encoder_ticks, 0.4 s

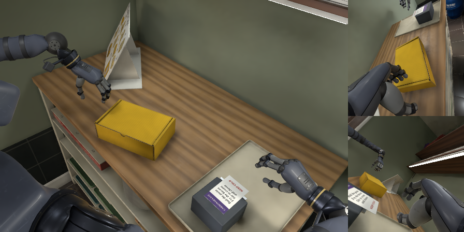R joints 27 66 -8 54 151 -94 -87, 492 -487 1014, 34 72 -61, 26 55 79, 38, tips 15 20 125, 24 73 125, 6 73 125, -10 40 66, -21 39 60. L joints 109 50 -102 99 119 -59 -29, 525 151 1036, -1 3 -100, -31 95 3, 65, tips 15 -7 124, 21 -87 125, 4 -87 125, -12 -88 122, -27 -89 109. Torso joints 653. Base. Camera -72 -450 1653, 69 31 -66, 44 -90 3
2357,2800,1953,2666,3763,979,1063,38,15,20,125,24,73,125,6,73,125,-10,40,66,-21,39,60,3293,2617,886,3173,3398,1374,1721,65,15,-7,124,21,-87,125,4,-87,125,-12,-88,122,-27,-89,109,653,0,0,2048

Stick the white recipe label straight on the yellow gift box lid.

2259,2742,2109,2662,3725,943,1061,38,15,20,125,23,74,125,6,74,125,-10,39,66,-21,39,60,3291,2617,884,3174,3396,1377,1720,66,15,-6,124,21,-87,125,4,-87,125,-12,-88,122,-27,-89,109,655,0,0,2048
